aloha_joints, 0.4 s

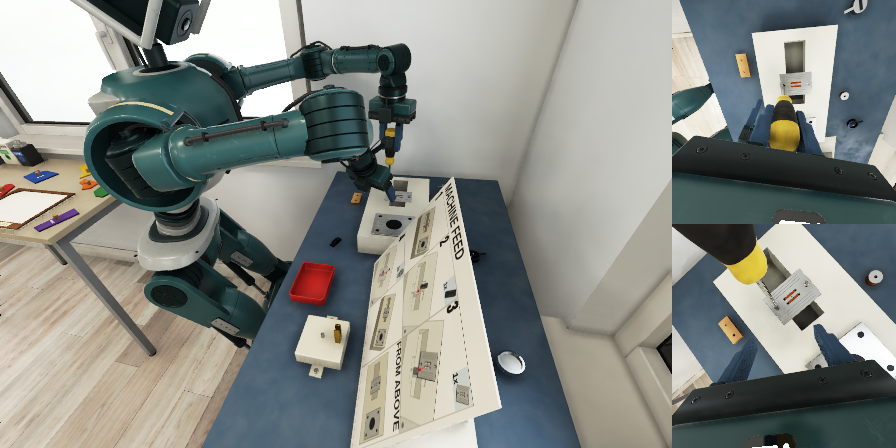R joints 103 17 -122 104 -113 40 -122, 482 22 102, 37 34 -86, 67 -74 0, 80. L joints 95 18 -86 77 93 -96 111, 521 64 222, 0 1 -100, 79 -61 0, 29. Torso joints 376. Base. Camera 316 -705 577, 4 79 -62, 99 -10 -7
[1.649, 0.318, -1.500, 1.340, 1.617, -1.684, 1.941, 0.26, 1.792, 0.305, -2.121, 1.810, -1.973, 0.697, -2.126, 0.73, 0.376, 0.000, 0.000, 0.000]

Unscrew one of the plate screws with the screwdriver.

[1.651, 0.316, -1.476, 1.336, 1.617, -1.704, 1.847, 0.00, 1.793, 0.305, -2.120, 1.811, -1.970, 0.698, -2.128, 0.73, 0.375, 0.000, 0.000, 0.000]
